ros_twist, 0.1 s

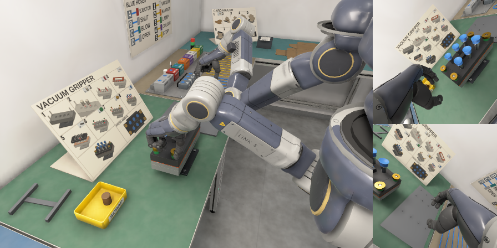R 467 -454 1003, 0 0 -100, 98 18 0, 37, tips 15 21 124, 24 73 125, 6 73 126, -10 41 66, -22 39 60. L 424 -18 990, 1 0 -100, -96 28 -1, 37, tips 15 -21 124, 24 -73 125, 6 -73 125, -10 -41 66, -22 -39 60. Base. Camera 194 401 1411, 32 -75 -57, -92 -40 0

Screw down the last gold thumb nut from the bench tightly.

right_twist: {linear: {x: 0.000, y: 0.000, z: 0.000}, angular: {x: 0.00, y: 0.00, z: 0.00}}
right_gripper: {position: 0.037}
right_thumb: {thumb_x: 0.000, thumb_y: 0.000, thumb_z: 0.000}
right_index: {index_x: 0.000, index_y: 0.000, index_z: 0.000}
right_middle: {middle_x: 0.000, middle_y: 0.000, middle_z: 0.000}
right_ring: {ring_x: 0.000, ring_y: 0.000, ring_z: 0.000}
right_little: {little_x: 0.000, little_y: 0.000, little_z: 0.000}
left_twist: {linear: {x: -0.006, y: 0.008, z: 0.007}, angular: {x: 0.00, y: 0.00, z: 0.00}}
left_gripper: {position: 0.037}
left_thumb: {thumb_x: 0.000, thumb_y: 0.000, thumb_z: 0.000}
left_index: {index_x: 0.000, index_y: 0.000, index_z: 0.000}
left_middle: {middle_x: 0.000, middle_y: 0.000, middle_z: 0.000}
left_ring: {ring_x: 0.000, ring_y: 0.000, ring_z: 0.000}
left_little: {little_x: 0.000, little_y: 0.000, little_z: 0.000}
cmd_vel: {linear: {x: 0.000, y: 0.000}, angular: {z: 0.00}}
